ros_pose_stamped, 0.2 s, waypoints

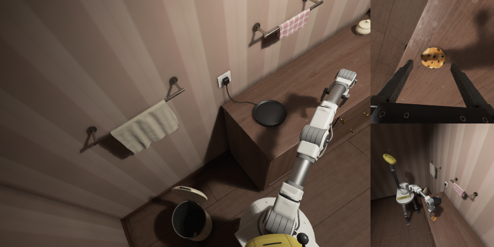R 342 -647 859, 7 -15 -99, 90 44 0, 80. Camera -9 171 1973, 55 -8 -83, -48 -85 -23
pose: {position: {x: 0.3417, y: -0.6466, z: 0.8592}, orientation: {x: 0.526, y: 0.846, z: -0.044, w: 0.071}}
gripper: {position: 0.0800}

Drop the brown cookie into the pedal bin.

pose: {position: {x: 0.3422, y: -0.6469, z: 0.8309}, orientation: {x: 0.526, y: 0.847, z: -0.042, w: 0.068}}
